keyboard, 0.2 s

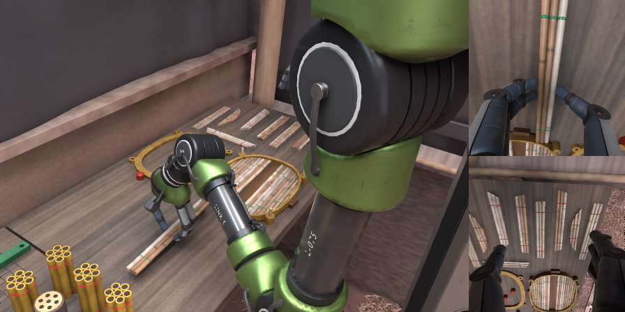R 250 513 1254, 0 100 0, 90 0 -43, 126, tips 0 -75 146, 12 74 147, -12 74 147. L -105 637 706, 0 100 0, -87 0 50, 26, tips 0 22 145, 12 -22 146, -12 -21 147. Base. Camera 675, 3 53 85, 100 -5 0

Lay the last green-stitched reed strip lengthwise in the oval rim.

L> d12 r1 w2 x14
